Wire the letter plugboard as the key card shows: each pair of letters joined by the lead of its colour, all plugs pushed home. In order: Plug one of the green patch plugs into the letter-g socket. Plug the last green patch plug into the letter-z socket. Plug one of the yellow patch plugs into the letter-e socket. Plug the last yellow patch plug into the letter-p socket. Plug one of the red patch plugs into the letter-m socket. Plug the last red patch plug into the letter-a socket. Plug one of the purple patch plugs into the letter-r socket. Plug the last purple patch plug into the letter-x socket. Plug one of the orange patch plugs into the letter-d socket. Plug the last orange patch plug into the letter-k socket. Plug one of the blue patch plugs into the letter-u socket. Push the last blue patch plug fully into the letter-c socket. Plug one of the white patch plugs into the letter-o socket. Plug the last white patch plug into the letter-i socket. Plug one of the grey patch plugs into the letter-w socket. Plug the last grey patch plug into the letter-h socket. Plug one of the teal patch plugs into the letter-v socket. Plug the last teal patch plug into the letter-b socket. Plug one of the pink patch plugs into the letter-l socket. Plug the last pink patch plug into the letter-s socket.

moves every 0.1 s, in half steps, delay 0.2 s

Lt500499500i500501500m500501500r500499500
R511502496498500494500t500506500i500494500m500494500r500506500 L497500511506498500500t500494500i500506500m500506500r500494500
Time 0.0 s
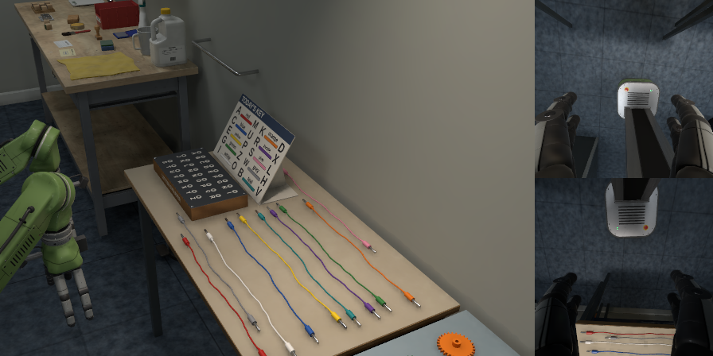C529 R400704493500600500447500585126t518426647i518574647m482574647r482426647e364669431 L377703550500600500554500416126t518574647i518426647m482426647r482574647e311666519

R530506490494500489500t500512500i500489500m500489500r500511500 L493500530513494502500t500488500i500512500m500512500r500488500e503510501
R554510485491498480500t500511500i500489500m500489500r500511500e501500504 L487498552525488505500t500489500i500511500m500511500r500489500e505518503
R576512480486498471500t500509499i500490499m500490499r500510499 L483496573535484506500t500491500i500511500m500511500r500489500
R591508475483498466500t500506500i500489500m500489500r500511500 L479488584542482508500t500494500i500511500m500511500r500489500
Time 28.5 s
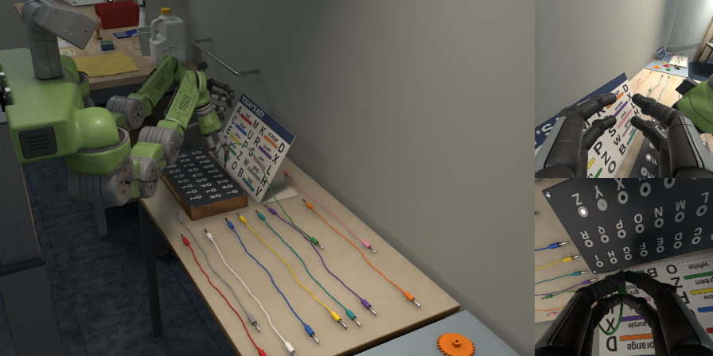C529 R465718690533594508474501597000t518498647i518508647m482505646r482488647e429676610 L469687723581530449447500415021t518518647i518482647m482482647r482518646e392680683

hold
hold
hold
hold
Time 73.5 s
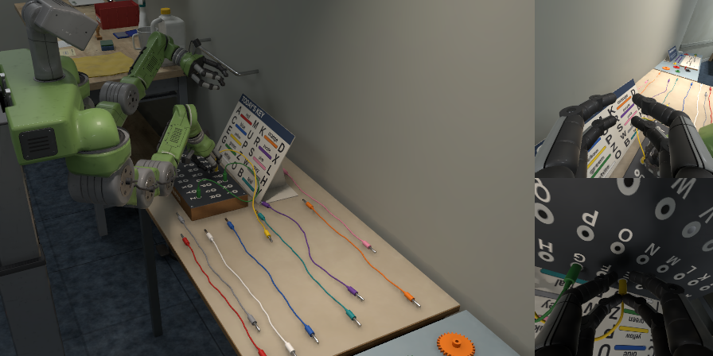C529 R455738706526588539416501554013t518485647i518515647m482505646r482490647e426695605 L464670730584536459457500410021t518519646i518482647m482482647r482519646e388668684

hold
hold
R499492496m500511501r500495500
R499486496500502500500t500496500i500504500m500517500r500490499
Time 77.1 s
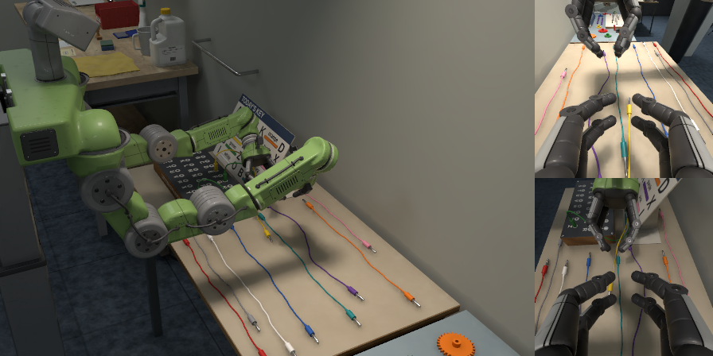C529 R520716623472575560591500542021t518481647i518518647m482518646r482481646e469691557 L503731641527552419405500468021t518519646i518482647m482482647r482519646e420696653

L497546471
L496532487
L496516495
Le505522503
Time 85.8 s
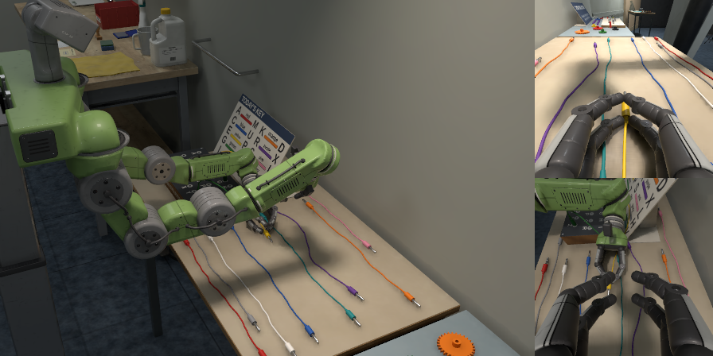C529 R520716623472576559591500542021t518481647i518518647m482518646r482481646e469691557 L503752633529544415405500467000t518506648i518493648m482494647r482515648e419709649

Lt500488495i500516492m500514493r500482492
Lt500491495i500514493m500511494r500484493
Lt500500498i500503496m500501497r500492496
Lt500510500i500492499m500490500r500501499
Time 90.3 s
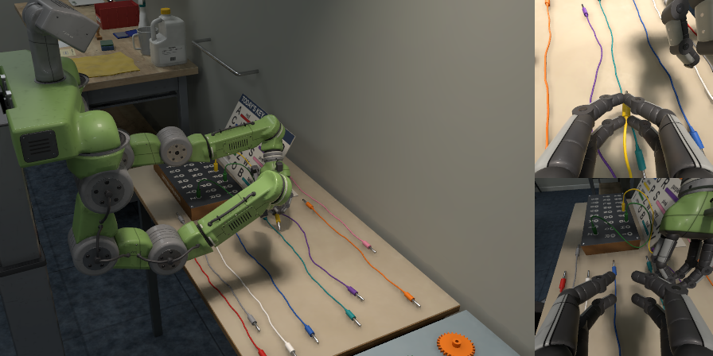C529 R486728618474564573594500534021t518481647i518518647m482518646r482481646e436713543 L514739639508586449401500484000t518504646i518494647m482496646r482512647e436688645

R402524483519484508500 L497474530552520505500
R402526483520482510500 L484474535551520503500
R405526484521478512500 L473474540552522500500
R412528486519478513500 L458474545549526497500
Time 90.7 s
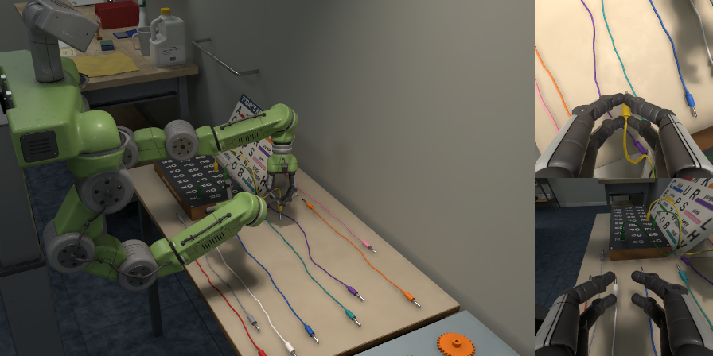C529 R465733615464552577590499543021t518481647i518518647m482518646r482481646e419718535 L514734646500599484400500499000t518504646i518494647m482496646r482512647e440683638

R425530488516480512500 L440470550547528496500
R443528491513484508500 L423468556545528496500
R465528494508488506500 L413468555539528496500e424556484
R482520497 L408470552530526495500e415542491
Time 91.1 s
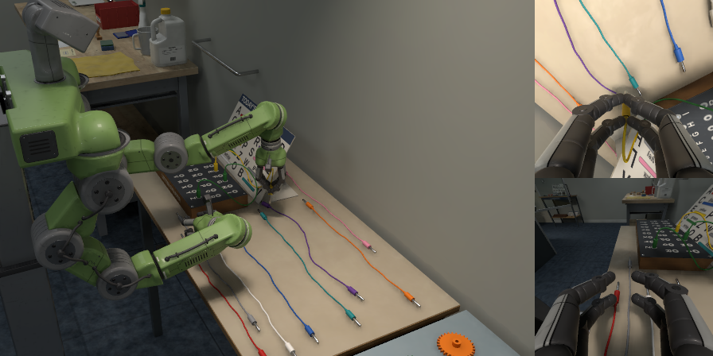C529 R449738612450539577584500555021t518481647i518518647m482518646r482481646e411720531 L503727658505598519402501518000t518504646i518494647m482496646r482512647e429694632

R494510500503498501500e503514501 L403472552523524495500e406530496
Re505516503 L400472549520522496500e411530499
Re503506501 L399476545514522498500e418536501
L399476545510522499500e418526501
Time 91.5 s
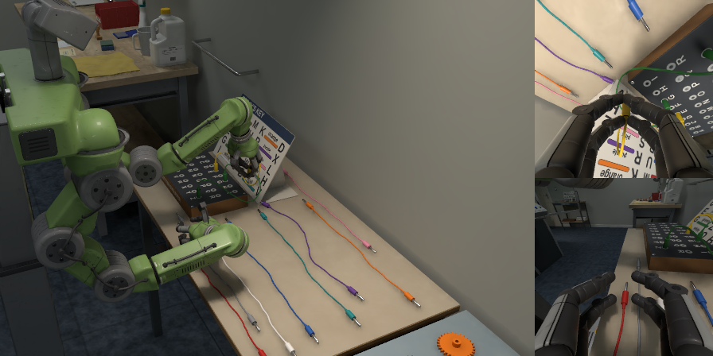C529 R447741612447536576582500557021t518481647i518518647m482518646r482481646e411722531 L483721670515592536407501536000t518504646i518494647m482496646r482512647e410702631

L396482543508520499500
L403490537504518501500
L413500530503514501500
L435510521501510502500
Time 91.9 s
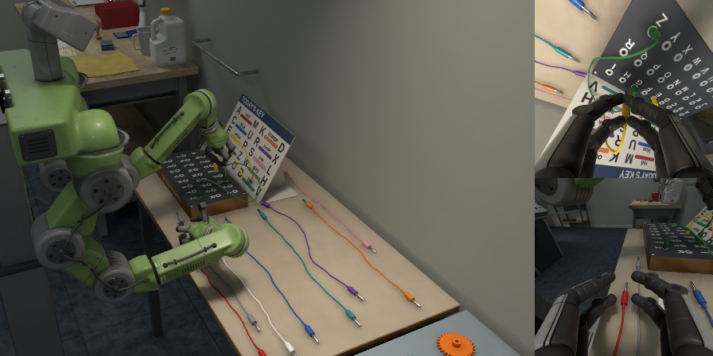C529 R447741612447537576582500557021t518481647i518518647m482518646r482481646e411721531 L463717679523590538413500550000t518504646i518494647m482496646r482512647e393708631

L460520513499506503500
L479520507
L492510501
L497502497500500500500
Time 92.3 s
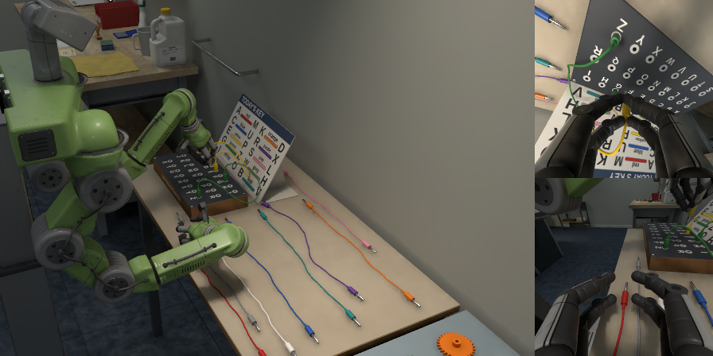C529 R447741612447537576582500557021t518481647i518518647m482518646r482481646e411721531 L453720682524590537416500554000t518504646i518494647m482495646r482512647e386712630

hold
hold
hold
Lt500502499i500502498
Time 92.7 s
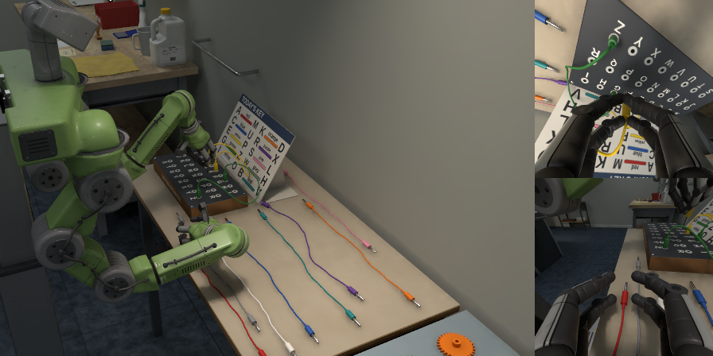C529 R447741612447537576582500557021t518481647i518518647m482518646r482481646e411721531 L453720682524590537416500554000t518504646i518494647m482495646r482512647e385712630

Lt500506500i500496500m500513494r500486494
Lt500506500
Lt500507501i500496500
Li500496499
Lt500503500i500496500
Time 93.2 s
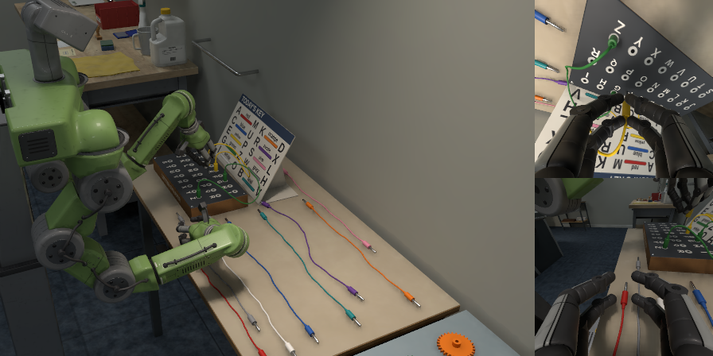C529 R447741612447537576582500557021t518481647i518518647m482518646r482481646e411721531 L453720682524590537416500554004t518510646i518491647m482495646r482512647e385712630

hold
hold
hold
L499514496501500497500
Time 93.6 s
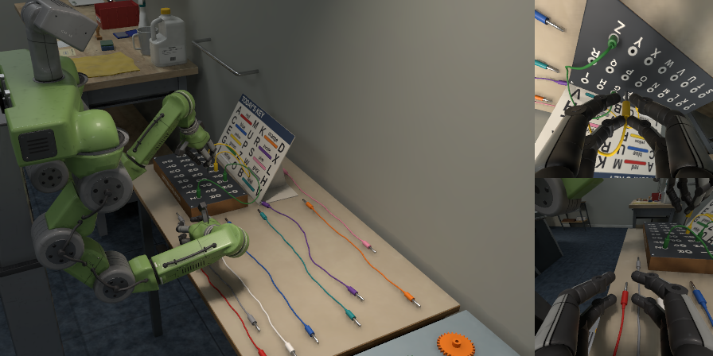C529 R447741612447537576582500557021t518481647i518518647m482518646r482481646e411721531 L453720682524590537416500554012t518515647i518487647m482495646r482512647e385712630

L498530494503500497500
L496534493503500497500
L498532492503500497500
L499528496503500497500
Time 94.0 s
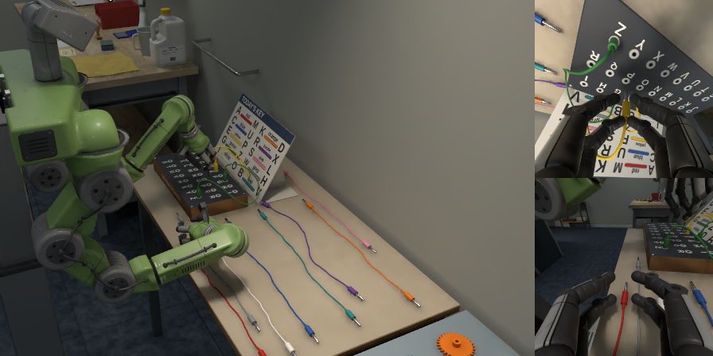C529 R447741612447537576582500557021t518481647i518518647m482518646r482481646e411721531 L453725681525589538416500554012t518515647i518487647m482495646r482512647e383716628

L497522499
L497518499
L497514499
L499512498
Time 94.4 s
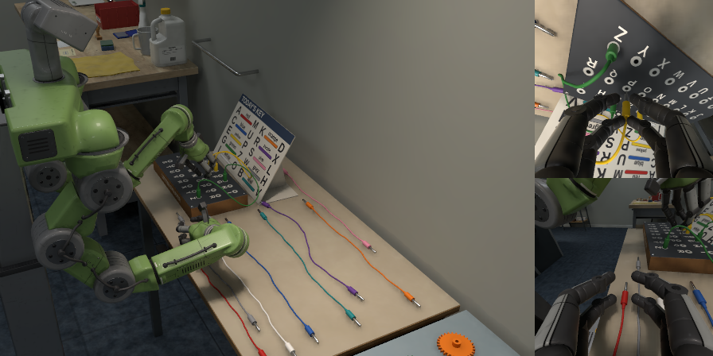C529 R447741612447537576582500557021t518481647i518518647m482518646r482481646e411721531 L453731681526588540416501554012t518515647i518487647m482495646r482512647e380719627

L499512498
hold
hold
hold
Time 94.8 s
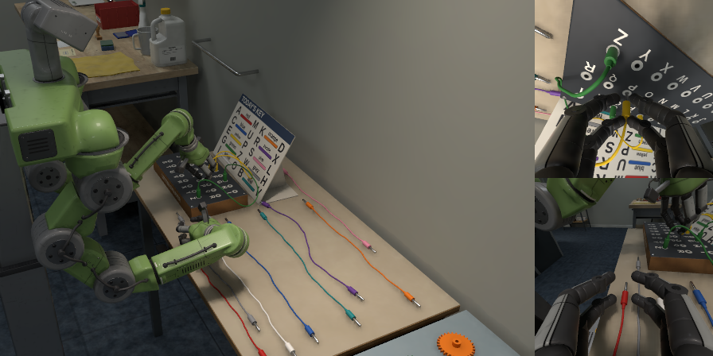C529 R447741612447537576582500557021t518481647i518518647m482518646r482481646e411721531 L453733681526588540416501554012t518515647i518487647m482495646r482512647e380720626

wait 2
L497512499
L498524501
L498530501
R498502501 L500532500
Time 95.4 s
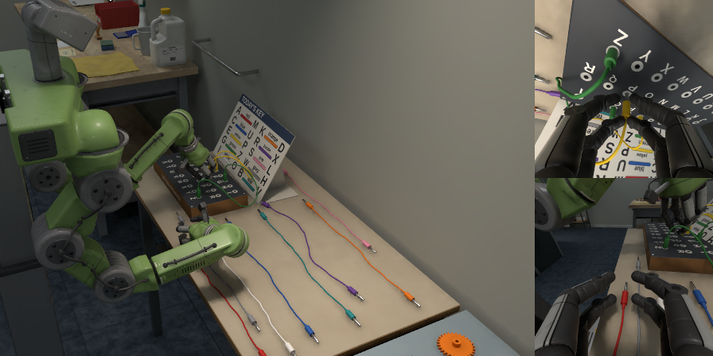C529 R447741612447537576582500557021t518481647i518518647m482518646r482481646e411721531 L453734681527588540416501554012t518515647i518487647m482495646r482512647e379721626

R497514503498500501500 L500532500i500499500
R494528506 L501532504
R492538509 L503524503i500499500
R491540511 L501518502m500508497r500491497
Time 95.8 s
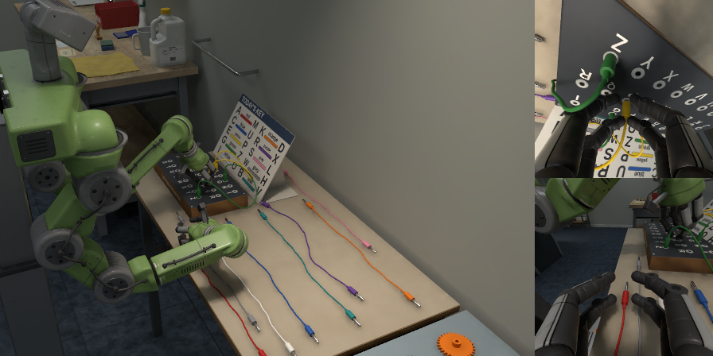C529 R446743612447537576582500557021t518481647i518518647m482518646r482481646e411722531 L453739681527587541416501554012t518515647i518486647m482496646r482513646e377723625

R495536510
R498528507497500499500 L501516502
R499518504 L500506500
R499512503 L499496498
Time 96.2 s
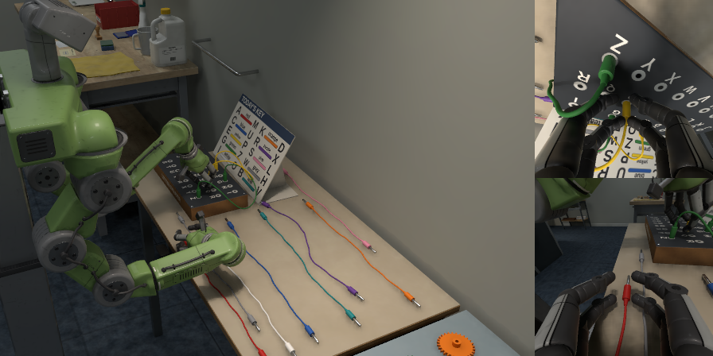C529 R445751614447537576582500557021t518481647i518518647m482518646r482481646e410724531 L453739681527587541416501554013t518515647i518486647m482496646r482513646e377723625

R500506500500500500500 L499494498r500494498
hold
Rm500501501
Lr500493497
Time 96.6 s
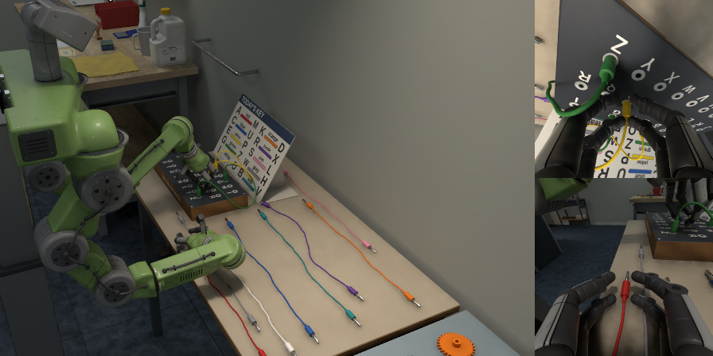C529 R445753615447538576582500557021t518481647i518518647m482517646r482481646e410724531 L453739681526588540416501554013t518515647i518486647m482496646r482514647e378722625

Rm500502501r500502501
hold
Rt500505500i500494500m500496501r500505500
Rm500495500r500506500
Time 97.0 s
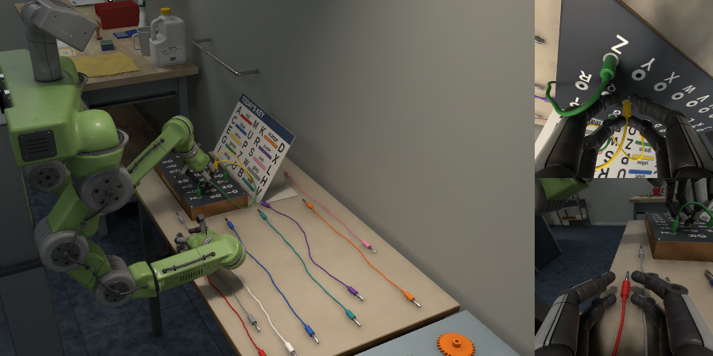C529 R445753614447538576582500557021t518481647i518518647m482518647r482481647e410724531 L453738681526588539416501554013t518515647i518486647m482496646r482514647e378722625

Rt500505500i500494500m500494500r500507500
Rt500505500i500494500m500493500r500507500
Rt500505500i500494500m500493499r500507499
Rt500505500i500494500m500492499r500508499
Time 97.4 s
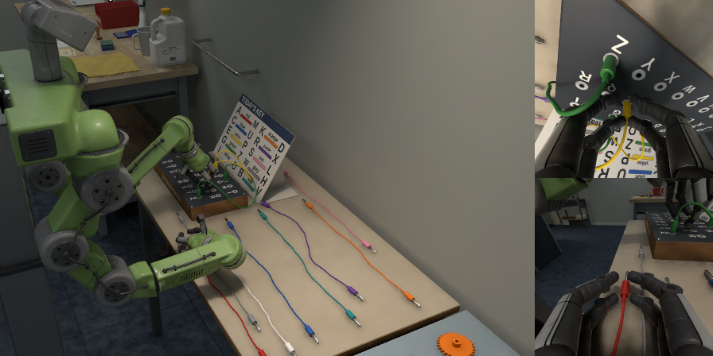C529 R445752614447538576582500557008t518488647i518512647m482514648r482485648e410724531 L453738681526588539416501554013t518515647i518486647m482496646r482514647e378722625

Rt500505500i500494500m500492499r500508499
Rt500505500i500494499m500493499r500508499
Rt500506499i500493499m500499499r500503498
Rt500506499r500503498
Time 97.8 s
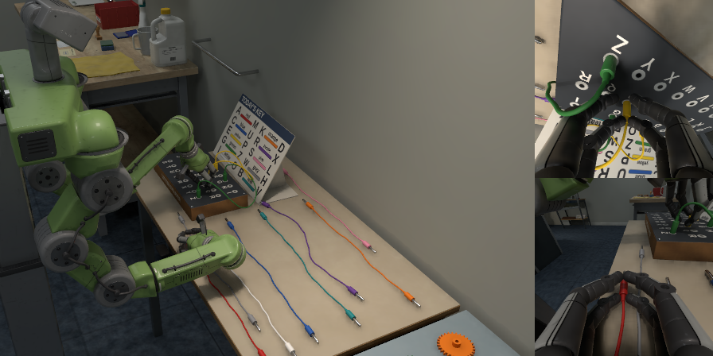C529 R445752614447538576582500557000t518493647i518506648m482508648r482488648e410724531 L453738681526588539416501555013t518515647i518486647m482496646r482514647e378722625

Rt500504498i500494497m500494498r500508497
Rt500508495i500487493m500487495r500515494
Rt500513493i500480489m500480491r500523490
Rt500516491i500476486m500477488r500527487
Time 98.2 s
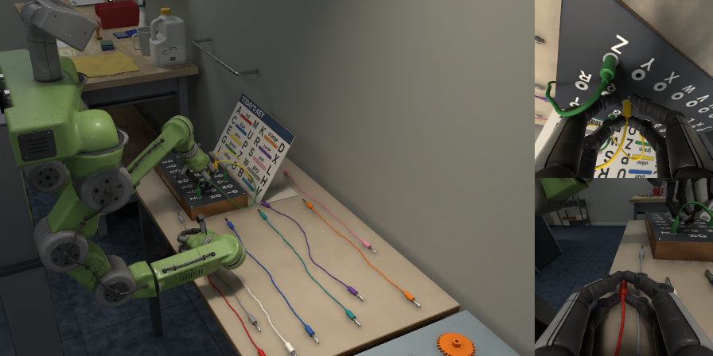C529 R445752614447538576582501557000t518494647i518506648m482507647r482488648e410724531 L453738681526588539416501555013t518515647i518486647m482496646r482514647e378722625

Rt500516492
hold
hold
hold
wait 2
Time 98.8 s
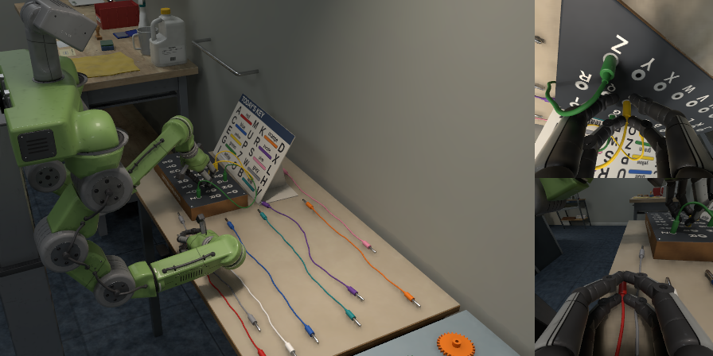C529 R445753614447538576582501557000t518495647i518505647m482506646r482489647e410724531 L453738681526588539416501555013t518515647i518486647m482496646r482514647e378722625

hold
hold
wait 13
L500494500500498500500t500501500i500498500m500486500r500502500
L500488500498496501500t500504500i500496500m500481500r500505500
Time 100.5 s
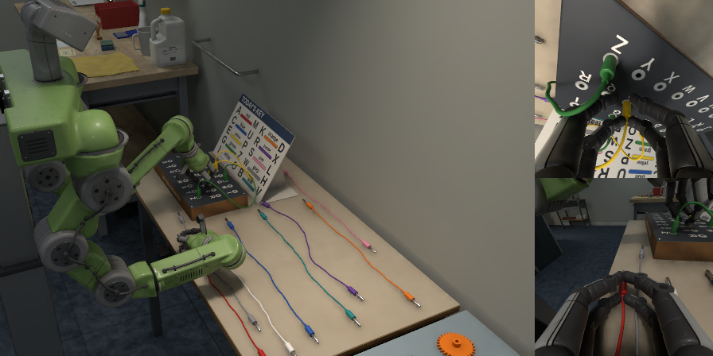C529 R445753614447538576582501557000t518495647i518505647m482506646r482489647e410724531 L453738681526588539416501554013t518515647i518486647m482496646r482514647e378722625

L502476499498492501500m500481500r500506500
L506464505497486503500m500493500r500504500
L517452520493474504500m500500501r500501500
L528444535491460505500m500503500
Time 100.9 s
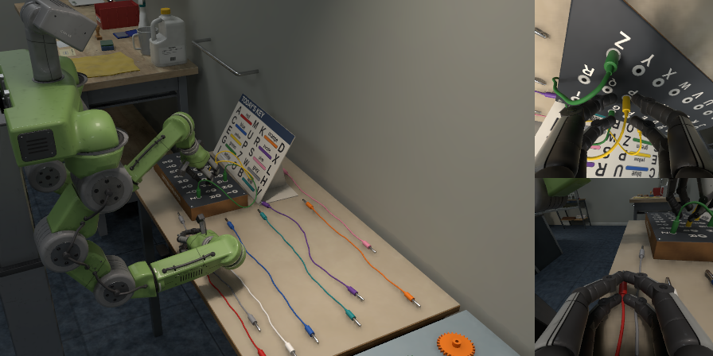C529 R445753614447538576582500557000t518495647i518505647m482506646r482489647e410724531 L453734681523589540413501549020t518518647i518482647m482478646r482519646e381719627

R500504500 L539442549490450503500m500502500
R500502500 L543446556489446504500
R498492501 L541452563486446502500m500501500
R495478504499498498500 L540456565485446500500
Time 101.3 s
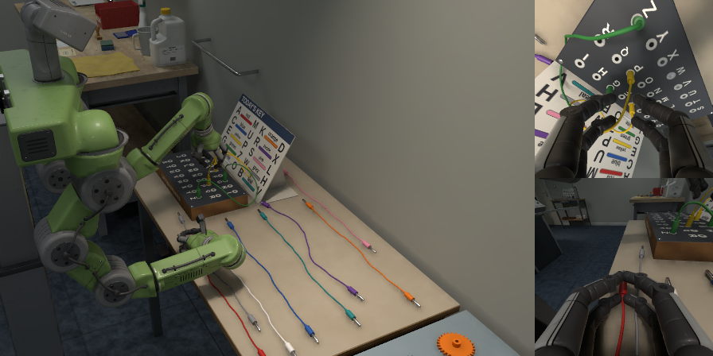C529 R445752614447538576582501557000t518495647i518505647m482506646r482490647e410724531 L462721693504593536401500511021t518518647i518482647m482481647r482519646e398704636

R481458512497496497500e499500498 L538458568485446499500e565398559
R464444526494490495500 L536458568484448497500
R450440547488480489500 L533460569483448493500
R440444567483472485500e524492516 L531464570482448489500e550420577
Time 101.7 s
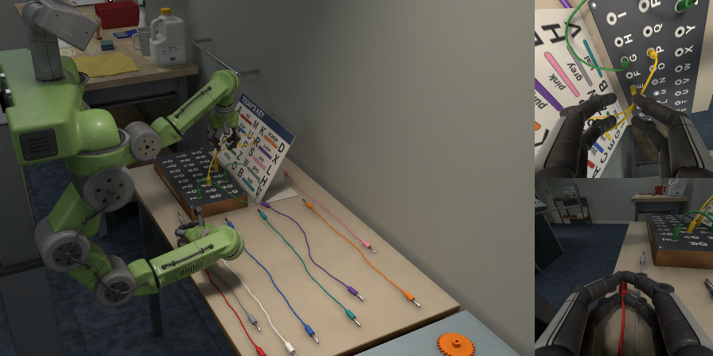C529 R441745618445541573580500560000t518495647i518505647m482506646r482490647e410724531 L469713705493596526403499477021t518518647i518482647m482482646r482519646e414681650

R442450581479464479500e526496523 L527466571479450488500e541434582
R451458589478458476500 L524466570478452484500
R461462590476454472500e548476571 L520466569479452479500e517446579
R467464588480456469500e529480564 L515466569479452475500e505456576
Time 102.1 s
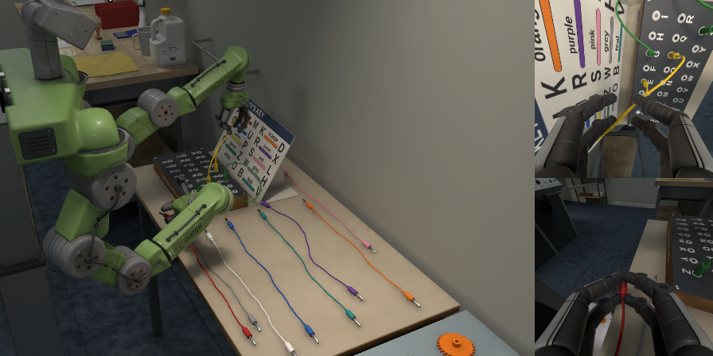C529 R429735634437559551563500578000t518495647i518505647m482506646r482490647e422719544 L475705720493600507419498442021t518519647i518482647m482482646r482519646e423663667

R472466584481454468500e522478571 L508466565478456471500e491460570
R478464583481452468500e520470576 L500464561480458469500e476464564
R486466582485454465500 L493464557478460465500
R492468580487454464500 L489464552479462460500
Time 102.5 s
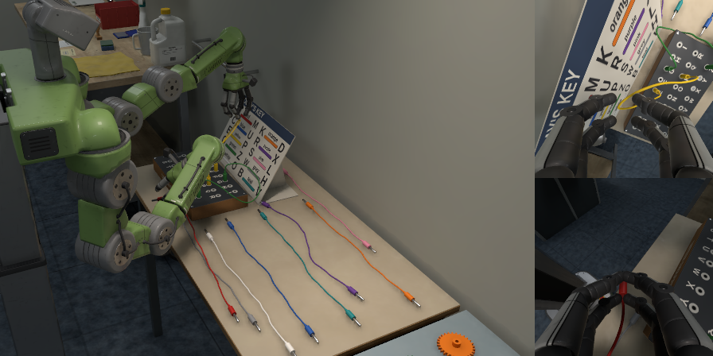C529 R423730651442578523535499594000t518495647i518505647m482506646r482490647e430709571 L478698734512599491442499418021t518519647i518482647m482482646r482519646e421653682

R494470573493456464500 L482466548482466457500
R496474566499458465500 L471466541484470455500
R499474563503456463500 L462464531482474451500
R505476561507456464500e474418571 L452462521484478449500e427568515
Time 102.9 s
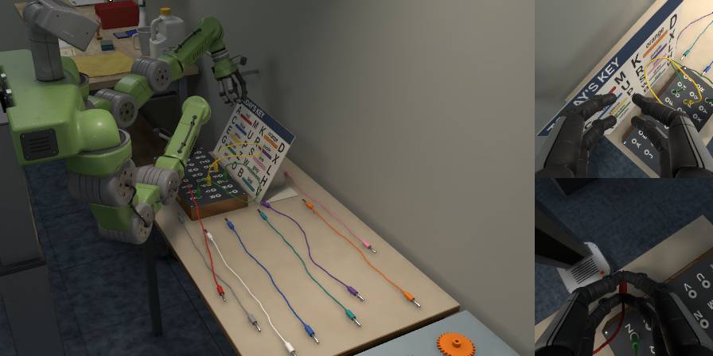C529 R422724667460592499501502600000t518495647i518505647m482506647r482490647e429689596 L476690745544589484465500406021t518519647i518482647m482482646r482519646e410652690

R509478562510456465500e473408555 L444460514486482448500
R514480563514456464500 L432458505487486445500
R517482560516456465500 L420454494487492445500
R521482558519456467500 L414448486489496451500
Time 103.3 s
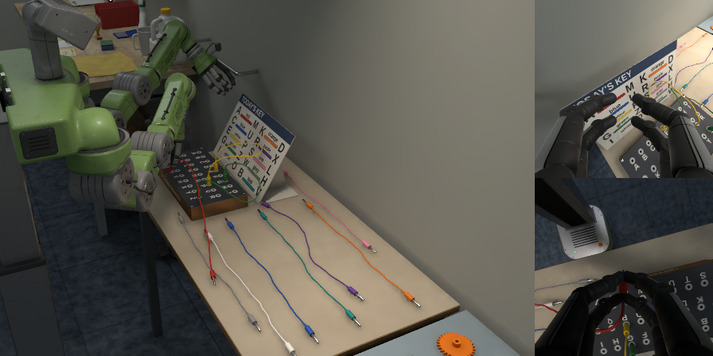C529 R424720681486599494468502595000t518495647i518505647m482506647r482490647e423672610 L465681749576564484480500402021t518519647i518482647m482482646r482519646e393667690

R524484557521456468500 L419450482492498461500
R529488558524456469500 L433456479495500472500
R533492557524456471500 L455466483497500484500
R537496556528456474500 L470476486
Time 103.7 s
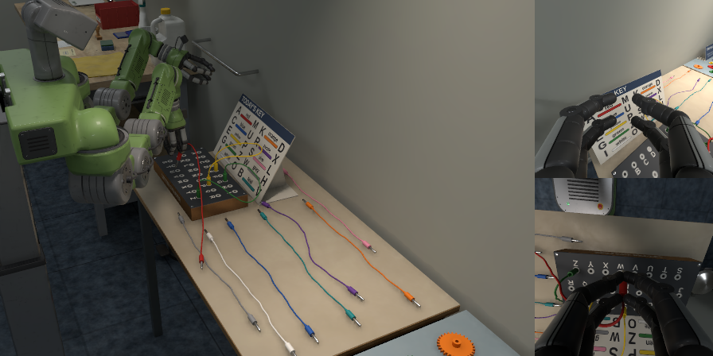C529 R430716695508600505439501580000t518495647i518505647m482506647r482490647e419669615 L448669746591539484483500401021t518519647i518482647m482482646r482519646e380675685

R535506550527460479500 L485488492
R532516542522466483500
R524522528517476488500
R515524514512488492500 L499500496499500498500
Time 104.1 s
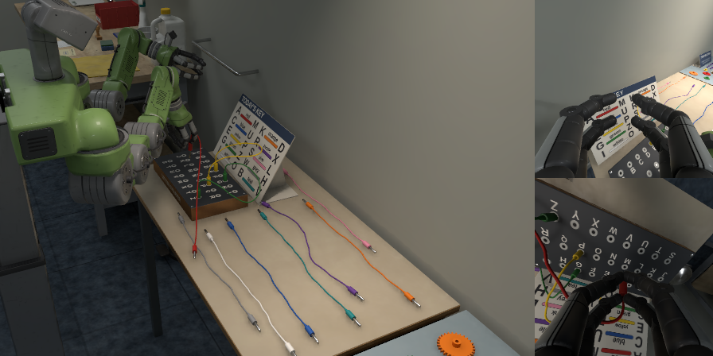C529 R437717707519595525419501559000t518495647i518505647m482506647r482490647e419673615 L444666745592536484483500401021t518519647i518482647m482482646r482519646e377675685

R509516503507494496500
R503504497
R501500496
hold
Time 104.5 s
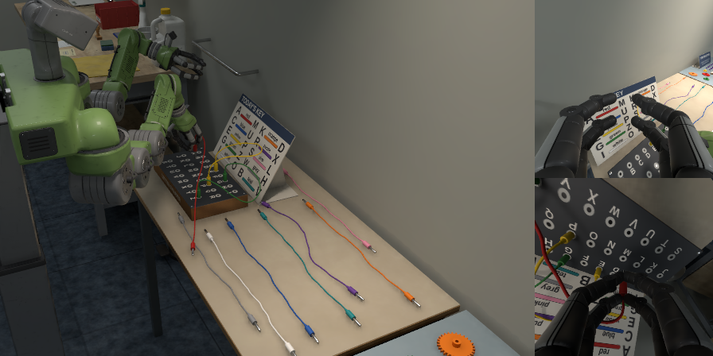C529 R439720709520593531415501553000t518495647i518505647m482506647r482490647e420677614 L444666745592535484483500401021t518519647i518482647m482482646r482519646e377675684

hold
hold
R500498494
R501498491 L500496494
hold
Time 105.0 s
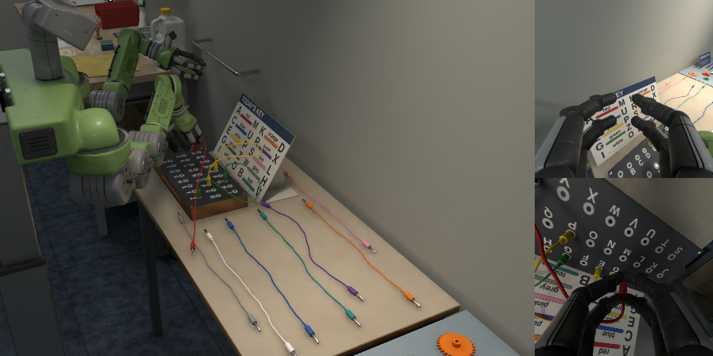C529 R439721709520593531415501553000t518495647i518505647m482506647r482490647e420678614 L444666745592535484483500401021t518519647i518482647m482482646r482519646e377675685

hold
hold
hold
hold
Rt500494499i500504499m500486493r500516493
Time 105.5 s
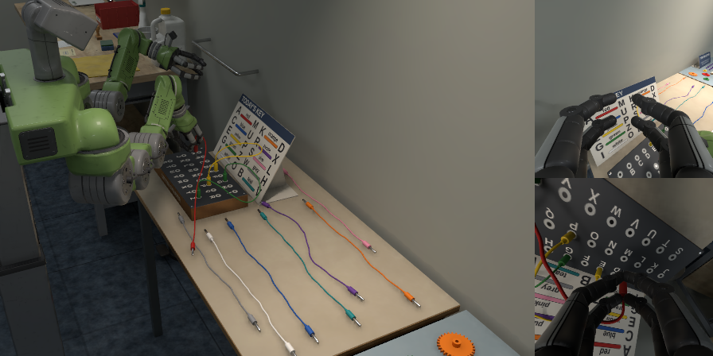C529 R439721709520593531415501553000t518495647i518505647m482506647r482490647e420679613 L445666745592535484483500401021t518519647i518482647m482482646r482519646e377675684

hold
Rt500493500
Rt500495501i500504500
Ri500505500
Ri500505500m500489495r500511495
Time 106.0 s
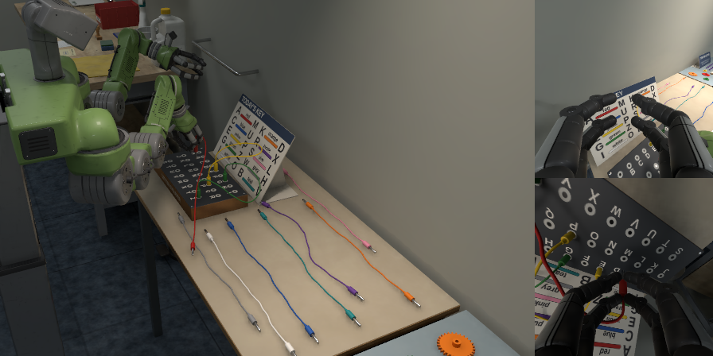C529 R439721709520593531415501553004t518488646i518508646m482507647r482490647e420679613 L445666745592535484483500401021t518519647i518482647m482482646r482519646e377675684

hold
hold
hold
R496512493504502499500
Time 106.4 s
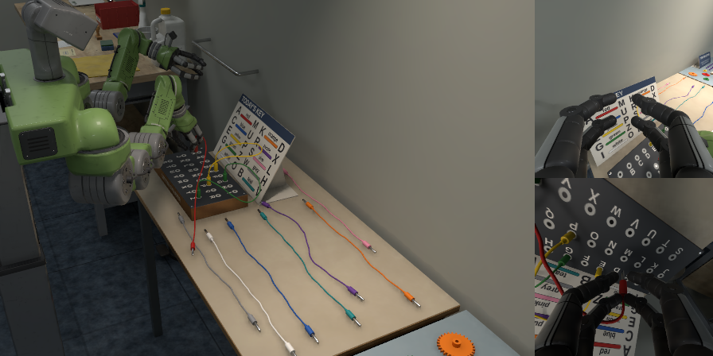C529 R439721709520593531415501553011t518486647i518513646m482507647r482490647e420679613 L445666745592535484483500401021t518519647i518482647m482482646r482519646e377675684

R493526490507502496500
R492532488509500495500
R493528490509500495500
R493526492
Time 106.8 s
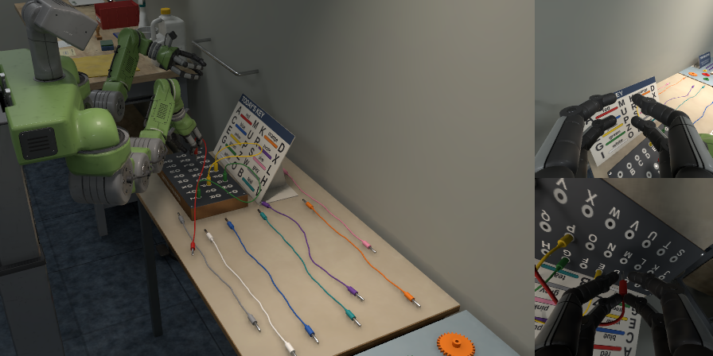C529 R438725708523591535416500554012t518486647i518514646m482507647r482490647e419686611 L445666745592535484483500401021t518519647i518482647m482482646r482519646e377675684

R496520495
R499516496
R499514496
R501512496
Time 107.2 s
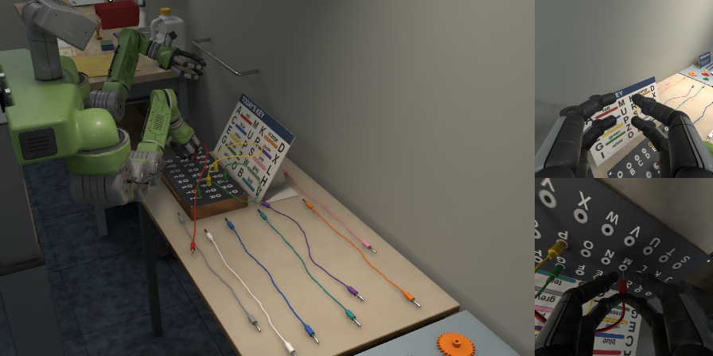C529 R437730707524590537416500554012t518486647i518514646m482507647r482490647e418691609 L445666745592535484483500401021t518519647i518482647m482482646r482519646e377675684

R501510496
R499506496
hold
R499498496
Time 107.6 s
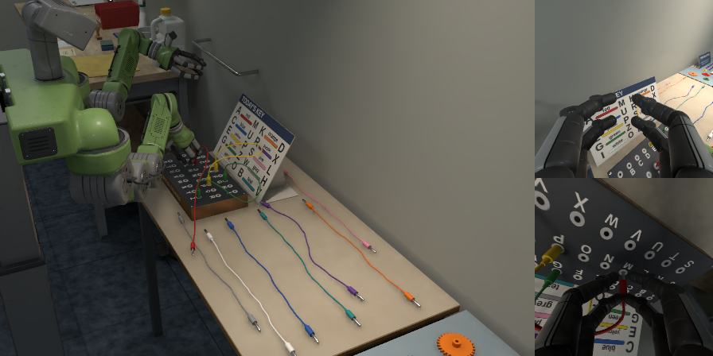C529 R438733707524590536416500554012t518486647i518514646m482507647r482490647e418692609 L445666745592535484483500401021t518519647i518482647m482482646r482519646e377675684

hold
R499500496
R499510496
R499522496
R501528497
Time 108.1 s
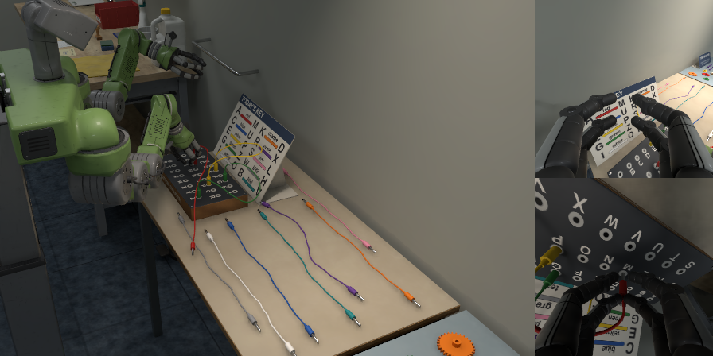C529 R437733707524590536416500554012t518486647i518514646m482507647r482490647e418692608 L445666745592535484483500401021t518519647i518482647m482482646r482519646e377675684

R501534496
R501530497
R501532496
R501526497i500501500
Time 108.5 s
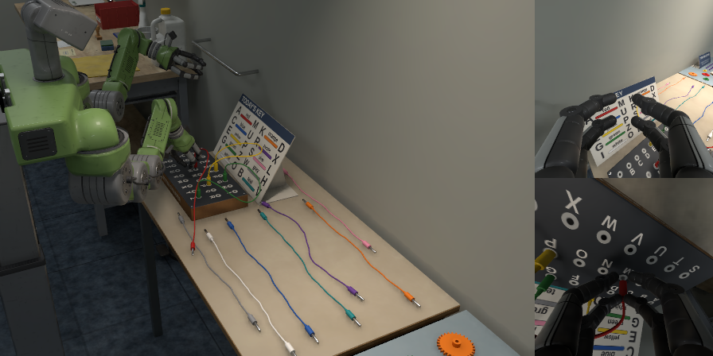C529 R438737708524589538416500554012t518486647i518514646m482507647r482490647e418693608 L444666744592535484483500401021t518519647i518482647m482482646r482519646e377675684

R501520496
Rm500494497r500507497
R500514494
R499502492r500507498
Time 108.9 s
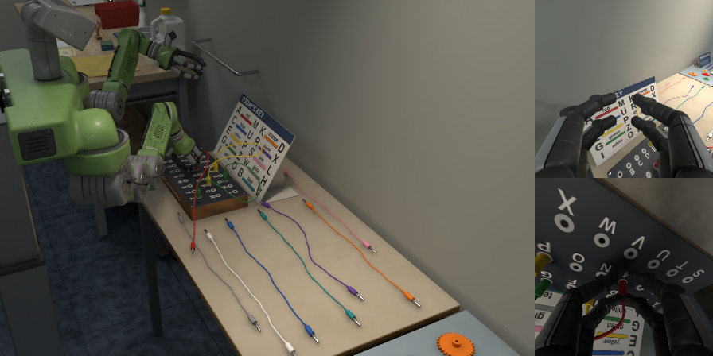C529 R438739708524589538416500554012t518486647i518514646m482506647r482490647e418693608 L444666744592535484483500401021t518519647i518482647m482482646r482519646e377675684

R497492490m500493498
R498490492 L499498496
hold
hold
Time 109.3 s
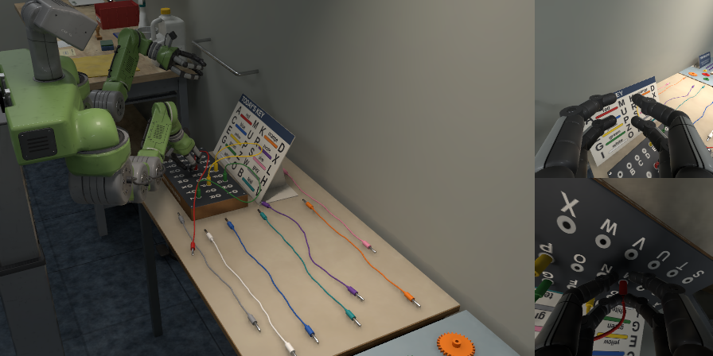C529 R438739708524590537416500554013t518486647i518515646m482507647r482490647e418694608 L445667745592535484483500401021t518519647i518482647m482482646r482519646e377676684

Rm500496498
Rt500499500m500512500r500492500
R501494497t500496500i500504500m500518500r500486500 L500500494501500502500
R499488496t500496500m500518501r500484501 L503502489501498504500
